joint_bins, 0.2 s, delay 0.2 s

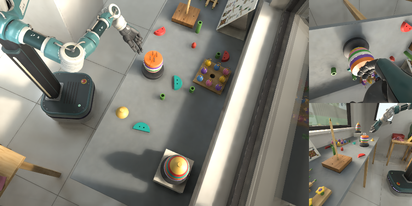R joints 73 21 -93 91 29 -90 -32, 622 -77 1022, 59 -77 -26, 29 50 -82, 58, tips 15 10 124, 24 84 126, 6 83 125, -10 40 66, -21 39 60. Torso joints 818. Base. Camera 712 -789 2061, 1 38 -93, 100 5 4

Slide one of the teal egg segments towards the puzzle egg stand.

126 131 135 126 130 130 147 154 128 128 128 128 128 128 128 128 128 128 128 128 128 128 128 128 128 128 128
